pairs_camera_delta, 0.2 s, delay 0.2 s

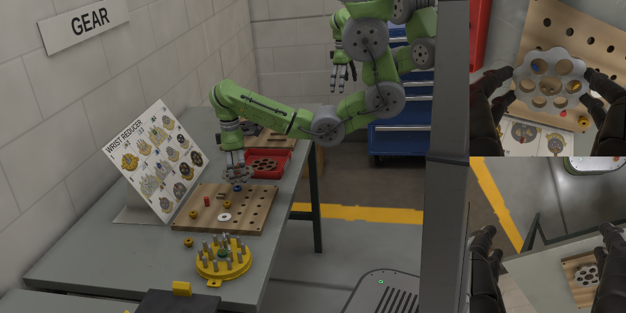R 446 -297 1862, 14 89 44, -55 44 -71, 126, tips 18 -74 147, 18 74 147, -18 74 147, -18 -74 147. L 8 45 1434, 14 88 45, 4 45 -89, 87, tips 19 52 147, 18 -51 147, -18 -51 147, -18 52 147. Base. Camera 761, -14 -89 -44

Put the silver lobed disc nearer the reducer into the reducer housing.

R: position x=+0 y=+0 z=+0 | L: position x=-15 y=+47 z=-90 rotation rx=+0.5 ry=+4.9 rz=+3.1 grip=-15 thumb thumb_x=+0 thumb_y=-10 thumb_z=+0 index index_x=+0 index_y=+20 index_z=-1 middle middle_x=+0 middle_y=+20 middle_z=-1 ring ring_x=+0 ring_y=-23 ring_z=-1 | base forward=+0 left=+0 turn_left=+0.0
